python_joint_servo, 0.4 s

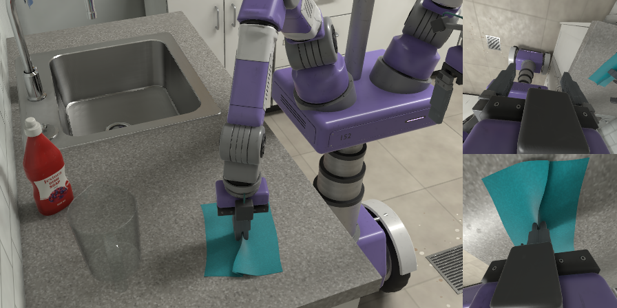R joints 29 27 -15 100 -12 42 -18, 361 -484 13, 0 0 -100, -26 -97 0, 3. L joints -46 37 -10 76 -10 80 40, 422 -79 246, 0 0 -100, 0 -100 0, 94. Torso joints 242. Camera 990 -741 764, -73 27 -63, 36 93 -1
right.servo_j([0.506, 0.463, -0.263, 1.740, -0.217, 0.726, -0.322])
right.gripper.move(0.003)
left.servo_j([-0.802, 0.648, -0.174, 1.318, -0.174, 1.401, 0.700])
left.gripper.move(0.094)
torso.move(0.242)

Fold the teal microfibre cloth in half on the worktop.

right.servo_j([0.548, 0.450, -0.231, 1.711, -0.169, 0.779, -0.380])
right.gripper.move(0.000)
left.servo_j([-0.803, 0.646, -0.174, 1.321, -0.174, 1.400, 0.701])
